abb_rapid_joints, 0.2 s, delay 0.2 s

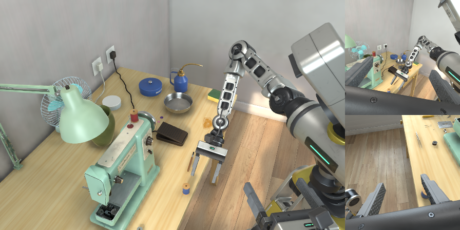R joints 30 98 -78 134 -36 -4 90, 323 -250 119, 58 55 -60, 74 -67 9, 70. L joints 57 37 -12 107 -49 78 -36, 361 107 520, -17 -98 -7, -97 18 -14, 110. Torso joints 405. Camera 700 391 1050, -28 -71 -65, -93 37 0
T_ROB_R: MoveAbsJ [30.5,97.8,-78.2,134.1,-36.4,-3.6,90.4], vmax, fine, tool0;
T_ROB_R: g_MoveTo 70.0;
T_ROB_L: MoveAbsJ [57.2,37.5,-12.4,107.3,-48.6,77.9,-36.2], vmax, fine, tool0;
T_ROB_L: g_MoveTo 110.0;
Set_torso [404.6];

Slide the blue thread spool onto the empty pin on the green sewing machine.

T_ROB_R: MoveAbsJ [20.5,92.8,-72.8,139.1,-10.2,-32.0,85.5], vmax, fine, tool0;
